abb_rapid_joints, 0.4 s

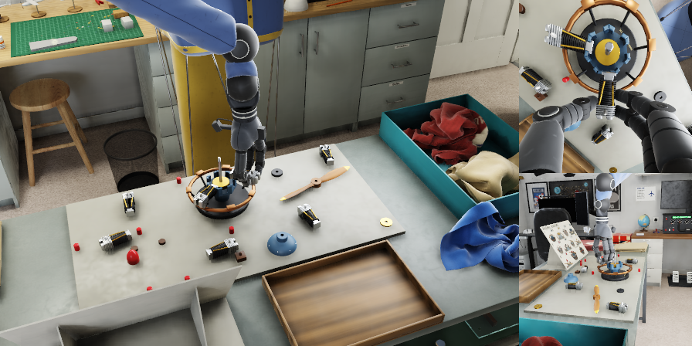R joints 112 31 -126 108 -59 9 24, 744 -158 125, 2 3 -100, -77 64 0, 23, tips 0 -23 176, 15 23 178, -15 23 178. Torso joints 730. Base. Camera 1807 -510 1014, -74 26 -62, 35 94 -1
MoveAbsJ [111.9,30.8,-126.3,108.0,-59.2,9.3,23.7], vmax, fine, tool0;
g_MoveTo 23.3;
Set_thumb [0.0,-23.1,175.6];
Set_index [15.2,22.7,177.6];
Set_middle [-15.2,22.8,177.6];
Set_torso [730.0];
Set_base [0.0,0.0,0.0];

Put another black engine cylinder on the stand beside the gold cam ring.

MoveAbsJ [111.4,31.0,-126.1,107.9,-59.4,9.0,23.0], vmax, fine, tool0;
g_MoveTo 8.8;
Set_thumb [0.0,-0.5,166.5];
Set_index [15.2,3.8,170.7];
Set_middle [-15.2,3.8,170.7];
